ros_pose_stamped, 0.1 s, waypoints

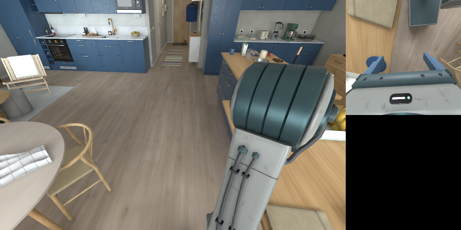R 303 -319 306, 0 0 -100, 0 100 0, 110. Base. Head -15 36. Camera 9 128 800, 78 -21 -59, -26 -97 0
pose: {position: {x: 0.3030, y: -0.3189, z: 0.3060}, orientation: {x: 0.000, y: -1.000, z: 0.000, w: 0.000}}
gripper: {position: 0.1100}
base: {forward: 0.0000, left: 0.0000, turn_left: 0.000}
head: {pan: -0.263, tilt: 0.628}

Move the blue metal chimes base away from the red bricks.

pose: {position: {x: 0.3028, y: -0.3181, z: 0.3061}, orientation: {x: 0.000, y: -1.000, z: 0.000, w: 0.000}}
base: {forward: 0.0666, left: -0.0035, turn_left: -0.115}
head: {pan: -0.260, tilt: 0.628}
